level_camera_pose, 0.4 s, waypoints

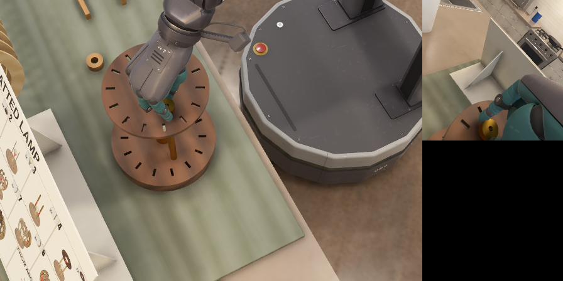R -76 991 500, 4 100 -1, -69 3 -72, 0, tips 2 35 123, 28 59 122, 6 35 81, -8 30 74, -18 32 64. Base. Camera 2163, -1 91 41, 100 1 0
R481748375504600499431503428000t500500500i500500500m500500500r500500500l500500500 B500500500

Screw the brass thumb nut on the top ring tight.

Rt511508497i493494498m500499499l500500499
